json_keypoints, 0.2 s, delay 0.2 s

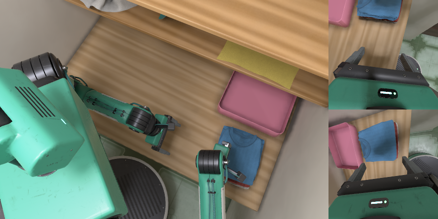R 494 -113 203, 39 3 -92, -68 -66 -31, 110. L 368 54 159, 44 -30 -84, -72 -68 -13, 108. Base. Camera 235 -224 1265, 13 34 -93, 91 -42 -2
{"right": {"points": [447.5, -116.9, 313.2, 538.1, -70.0, 222.6, 449.4, -156.3, 182.6]}, "left": {"points": [314.6, 90.1, 260.6, 321.9, 9.8, 151.1, 413.9, 97.3, 167.9]}, "base": [0.0, 0.0, 0.000]}

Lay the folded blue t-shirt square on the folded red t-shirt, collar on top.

{"done": true}
